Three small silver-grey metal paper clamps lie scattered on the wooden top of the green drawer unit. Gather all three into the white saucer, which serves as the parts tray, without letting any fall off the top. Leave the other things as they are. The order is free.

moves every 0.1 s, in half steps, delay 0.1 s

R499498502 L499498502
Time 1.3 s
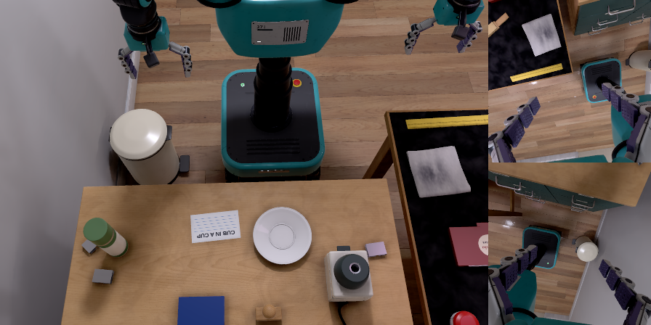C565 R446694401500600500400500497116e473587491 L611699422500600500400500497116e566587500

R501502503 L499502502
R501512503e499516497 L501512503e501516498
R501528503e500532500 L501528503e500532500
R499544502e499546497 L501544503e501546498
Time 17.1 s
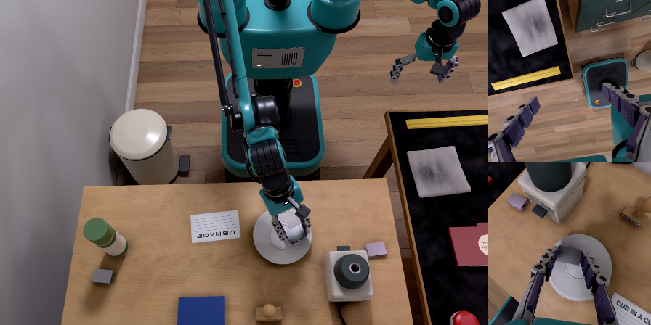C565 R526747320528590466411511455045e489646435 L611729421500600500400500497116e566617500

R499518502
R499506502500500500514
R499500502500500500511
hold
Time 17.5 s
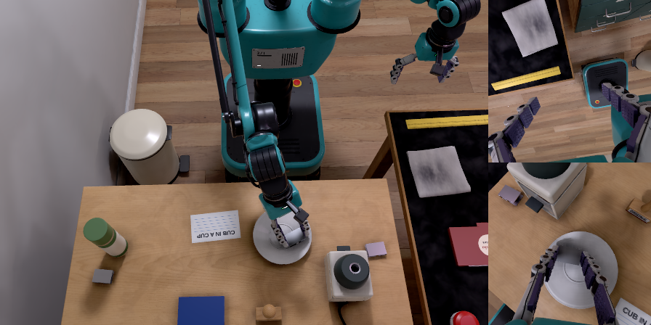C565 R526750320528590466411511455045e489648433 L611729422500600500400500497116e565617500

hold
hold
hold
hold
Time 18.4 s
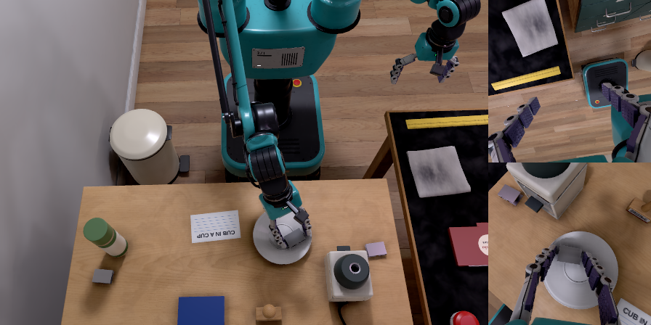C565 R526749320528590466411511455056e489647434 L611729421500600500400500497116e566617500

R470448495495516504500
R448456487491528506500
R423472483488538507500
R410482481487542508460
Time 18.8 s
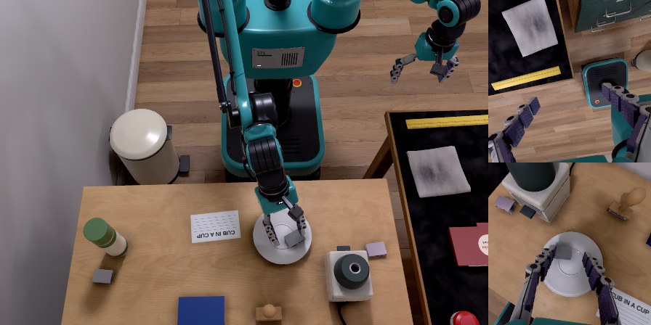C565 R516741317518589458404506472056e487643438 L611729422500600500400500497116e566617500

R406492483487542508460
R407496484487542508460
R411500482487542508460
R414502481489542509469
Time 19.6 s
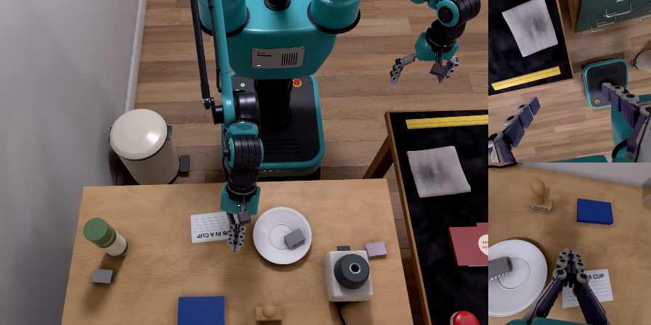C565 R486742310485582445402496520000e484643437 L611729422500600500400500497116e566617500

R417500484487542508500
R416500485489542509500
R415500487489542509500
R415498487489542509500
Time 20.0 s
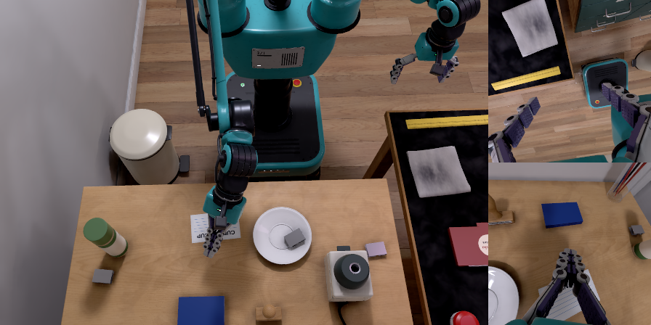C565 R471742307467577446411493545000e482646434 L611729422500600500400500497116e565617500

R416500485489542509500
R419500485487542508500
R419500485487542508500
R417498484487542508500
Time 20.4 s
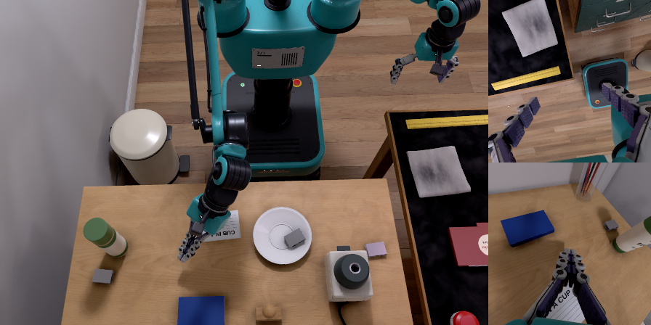C565 R456743304450571451426493567000e481652429 L611729422500600500400500497116e565617501

R416498485489542509500
R416500485489542509500
R419500485489540509500
R422502484487540508500
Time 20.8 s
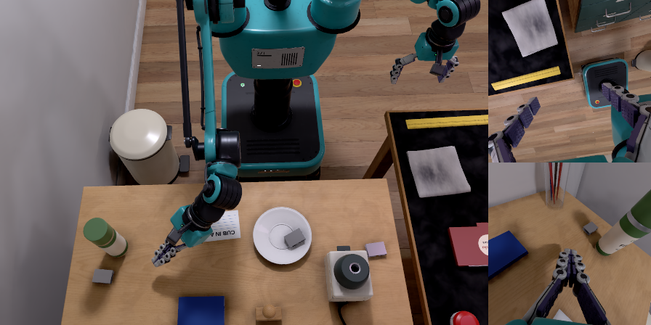C565 R441743301435565462446495584000e479661423 L611729422500600500400500497116e565617501

R421504486487540508500
R424506488488538507500
R435508490491530506500
R448510492494520506500
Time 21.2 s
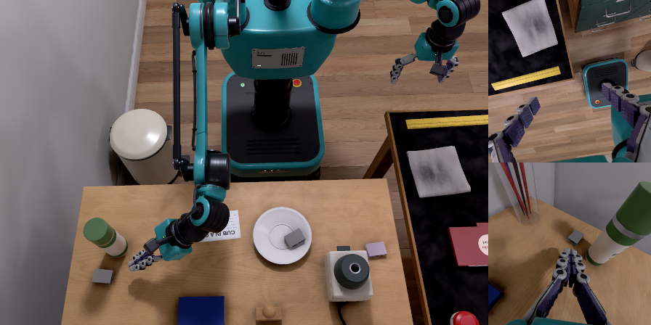C565 R428745298425560474467499594000e476675416 L611729421500600500400500497116e565617501

R469506496
hold
R497498501500500500500
R499496502
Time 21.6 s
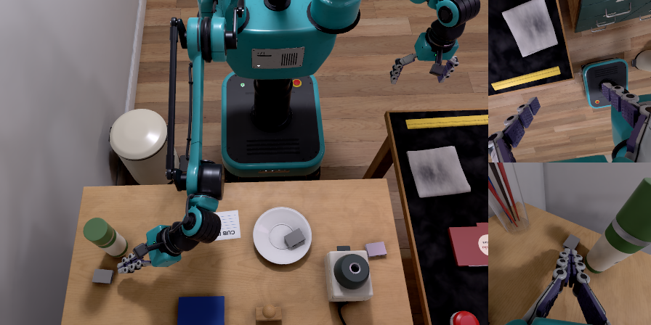C565 R424746297423559477471500596000e474679415 L611729422500600500400500497116e565617501

hold
R496498502
R479500496
R457502489
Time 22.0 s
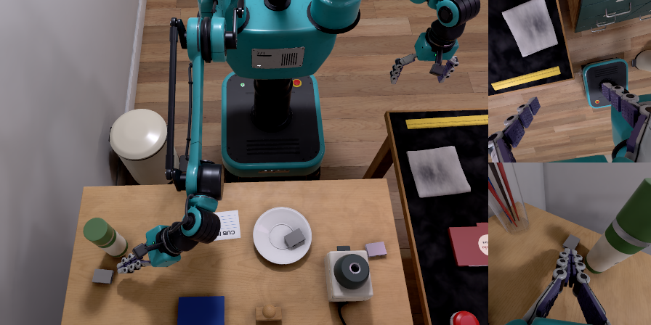C565 R423746297423559477471500596000e474680415 L611729422500600500400500497116e565617501

R439506486
R438512488
R453514491
R468514493
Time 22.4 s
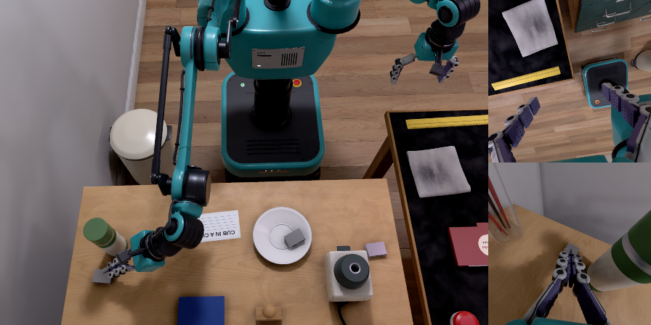C565 R412749295423559477471499596000e469687413 L611729421500600500400500497116e565617501

R485510497
hold
R499498502
hold
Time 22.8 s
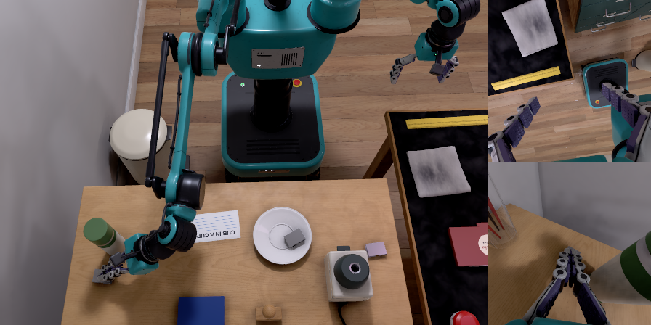C565 R410750294423559477471500596000e468689413 L611729421500600500400500497116e565617501

hold
hold
hold
R503496502
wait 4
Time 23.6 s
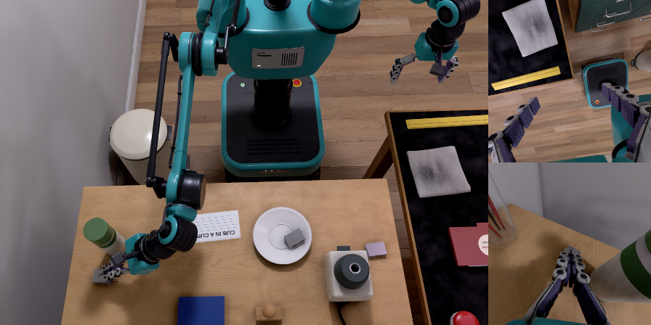C565 R411750294423559477471500596000e468689413 L611729422500600500400500497116e565617501

hold
R501498503
R501500503
R501502503
R506502502
R514500500
R526500500500494500500
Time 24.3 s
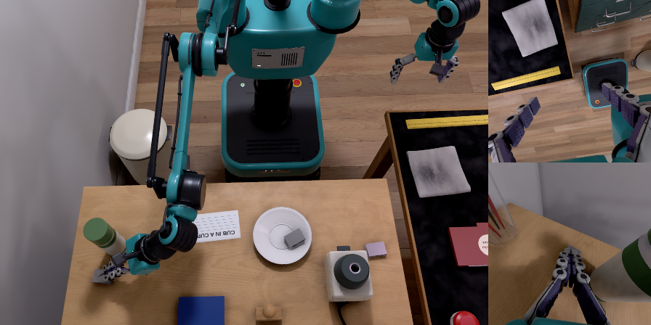C565 R411751294423559477471500596000e469690413 L611729422500600500400500497116e565617501

R536500500500488500500
R545500501500480500500
R554500502500476500500
R557500504500472500500
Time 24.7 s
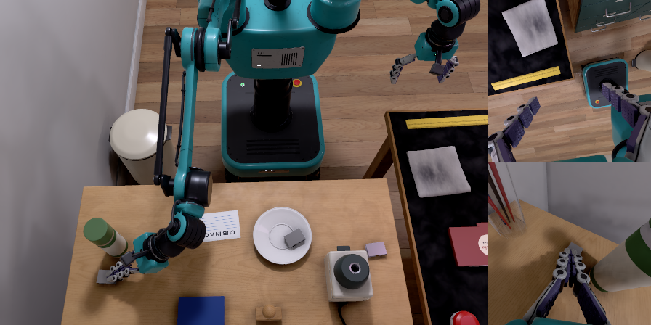C565 R418752293425559471463499593000e472682414 L611729422500600500400500497116e565617501

R561500509501468498500
R562500512501468498500
R561500514501468498500
R555500515501470498500
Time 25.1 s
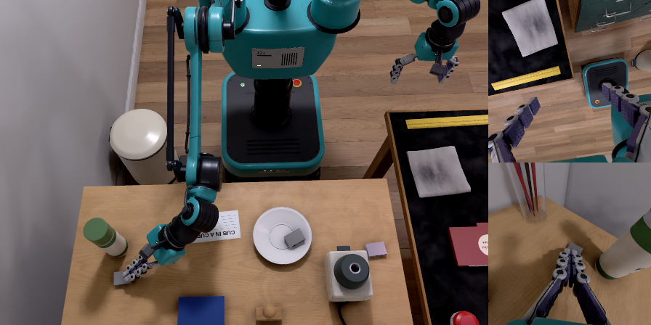C565 R429752295431558457446499584000e474670418 L611729422500600500400500497116e566617500

R548500515501472498500
R542500513501478498500
R534500510501482498500
R523500508501486498500
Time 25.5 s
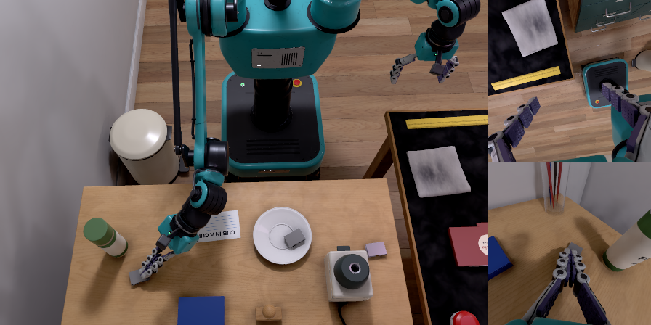C565 R437752297439558446433499575000e476663422 L611729422500600500400500497116e566617500

R514500507
hold
R503500502
hold
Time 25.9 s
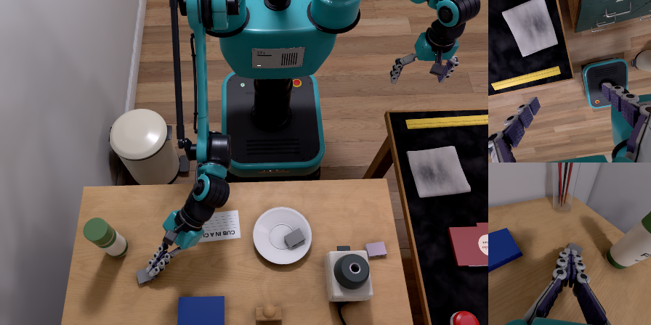C565 R440752298442559444430499571000e476662422 L611729422500600500400500497116e566617500

hold
R499488502504504493500
R499478502508510488540
R497472501512518482540
R498472503514524478540
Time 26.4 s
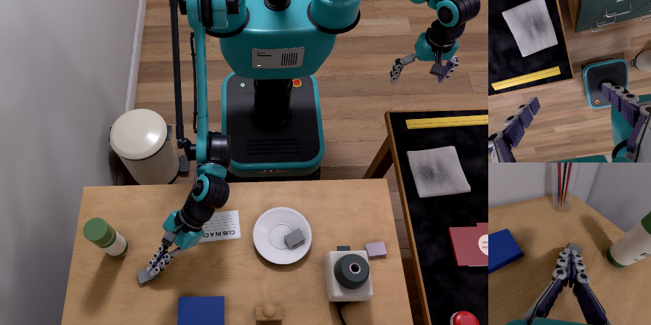C565 R440750298443563448433500574005e476661423 L611729421500600500400500497116e565617500

R499474502515526477540
R499476502515528477518
R497476501515528477500
R496476499515526477500
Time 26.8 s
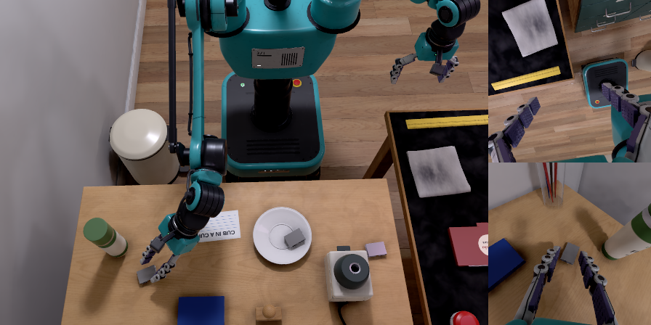C565 R440745298446577466448501585056e475664421 L611729421500600500400500497116e565617501

R493478496515526477500
R493482496513524477500
R494488498508516484500
R496492502504508493500
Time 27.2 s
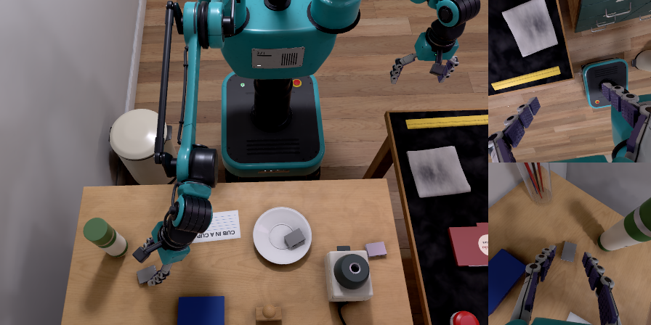C565 R439742297453586480461500592056e472675416 L611729421500600500400500497116e565617501

R498494503501502498500
R501496503
hold
R499500502
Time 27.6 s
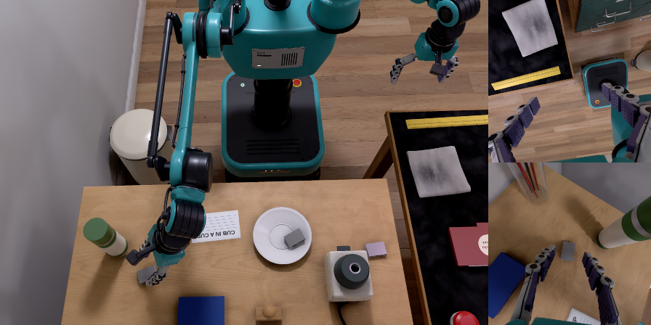C565 R439742297454587482462500593056e472676416 L611729422500600500400500497116e565617501

R491514499
R485530497
R482540495
R485542497
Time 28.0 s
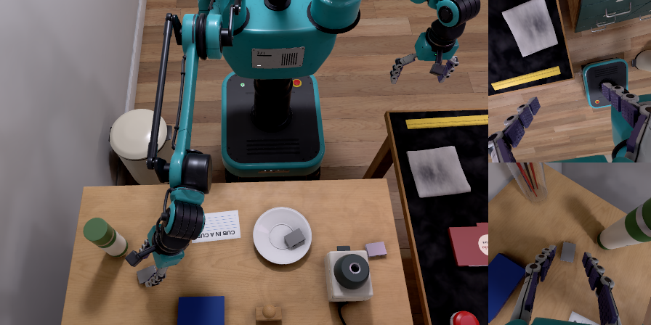C565 R437746296454587481462500592056e471680415 L611729422500600500400500497116e565617501

R491536499
R496526502
R499514502
hold
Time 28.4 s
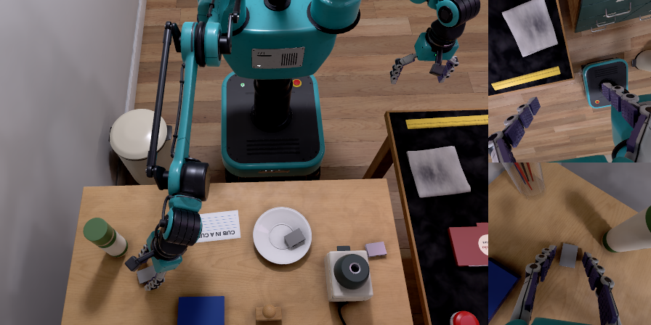C565 R436753296454587481462500592056e471683414 L611729422500600500400500497116e565617501

hold
R501496503500500500494
hold
hold
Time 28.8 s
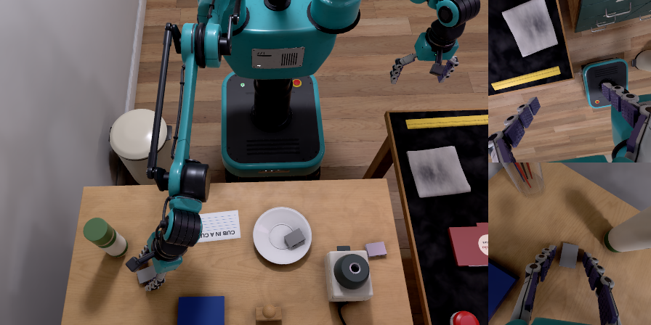C565 R436753296454587481462500593055e471683414 L611729422500600500400500497116e565617501

hold
R501496503500500500474
hold
hold
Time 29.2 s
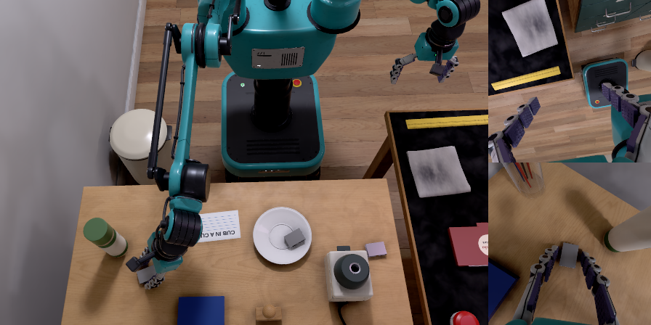C565 R436753296454587482462499592031e471683414 L611729422500600500400500497116e565617501

hold
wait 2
R506474506500500500490
R517452511
R545438523502500501500
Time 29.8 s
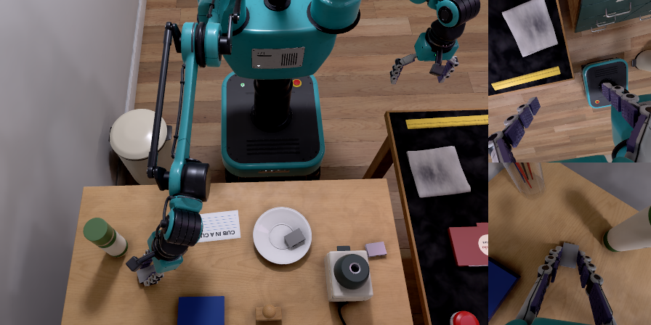C565 R438748297454587482462499592031e471680415 L611729421500600500400500497116e565617501

R571440530505500503500
R594454538507500504500
R607470542509502504500
R613486543509502504500
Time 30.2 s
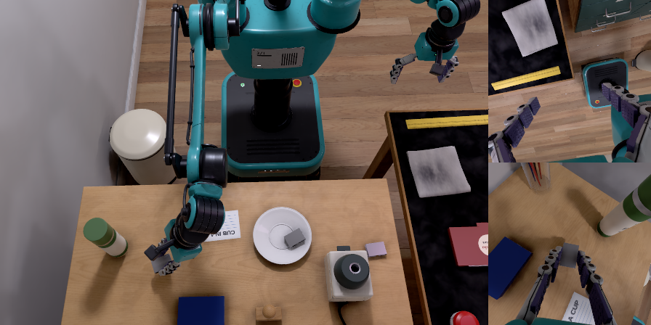C565 R452741302452586484462496592031e478670418 L611729422500600500400500497116e565617501

R616492543509500504500
R616494546508500503500
R618494549509500501500
R616492553509502501500
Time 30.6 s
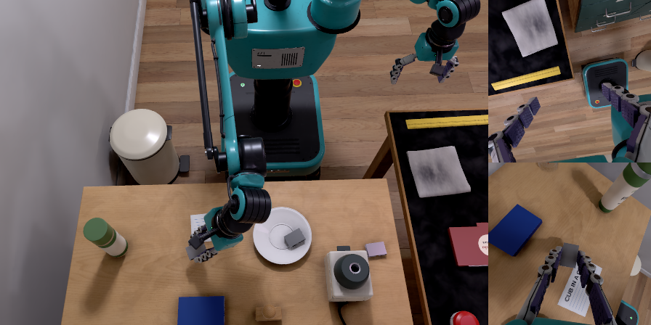C565 R476741311450586489462490592031e488666421 L611729422500600500400500497116e565617501

R613492553511502502500
R610492551509502504500
R608494547509500504500
R607496544508500503500
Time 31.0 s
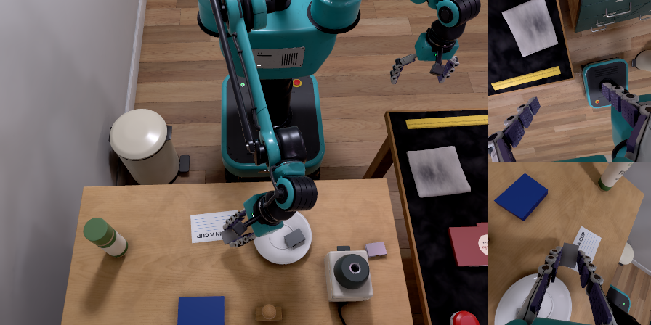C565 R494740319448585494463484592031e497665424 L611729422500600500400500497116e565617501

R607500542509500501500
R594502538
R581504534506500502500
R562508526
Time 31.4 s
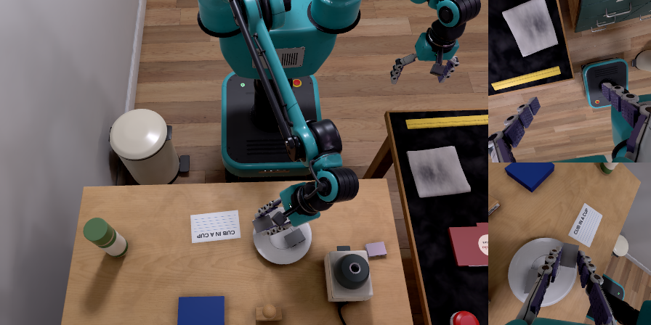C565 R513741326447585498463480591031e506668425 L611729422500600500400500497116e565617501

R546510521504502501500
R526508512
hold
R499498502500500500500
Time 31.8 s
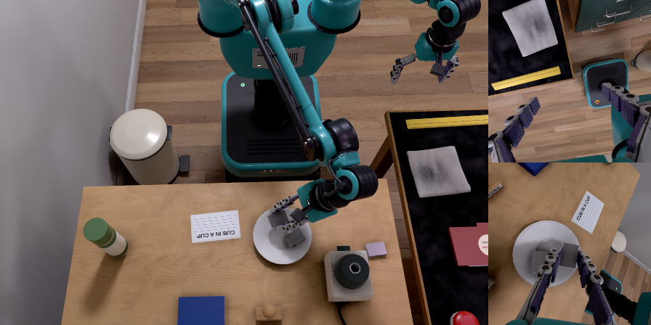C565 R518742328447585499464478591031e509671425 L611729421500600500400500497116e565617501

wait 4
R496498502
hold
hold
hold
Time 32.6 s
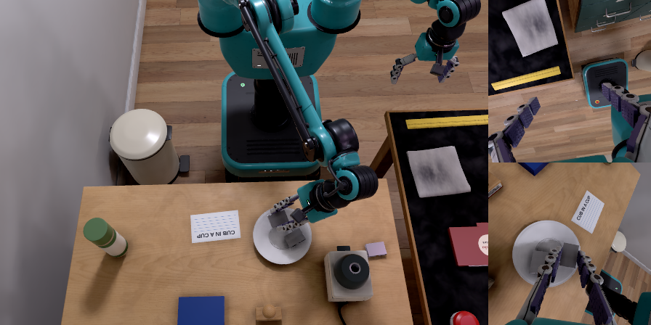C565 R518743328446584499464478591031e509671425 L611729422500600500400500497116e565617501

R498514503
R498532503
R499538502
R497532501
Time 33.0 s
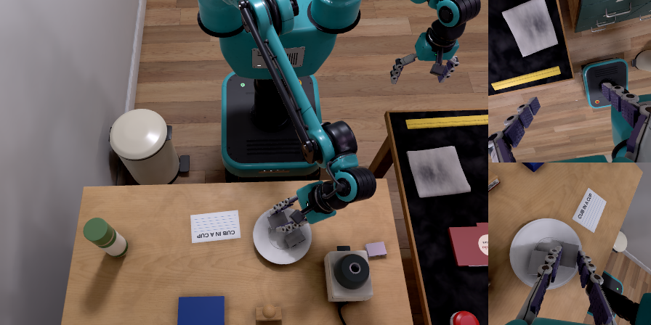C565 R518747328446584499464478591031e509672424 L611729422500600500400500497116e565617501

R499516502
R498506503498500499515
R499498502498500499511
hold
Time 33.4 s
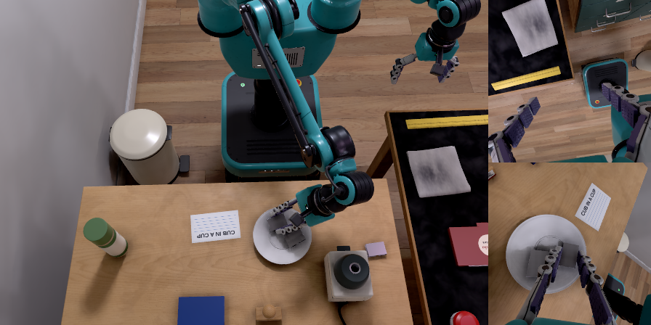C565 R518750328447585499464478591043e509673424 L611729422500600500400500497116e565617501

hold
hold
hold
R489474505 L491500477500510500500
R477452509500500500540 L484502451499520502460
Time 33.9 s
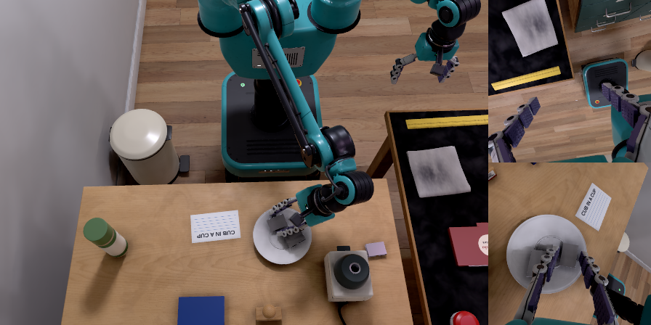C565 R518750328447585499464479591042e509672424 L611729421500600500400500497116e566617500

R455436518500500500540 L475504421497530501460
R430436526500500500540 L467504404496538502460
R409444533500500500540 L462506394496542502460
R394454538500500500540 L462506391496544502472
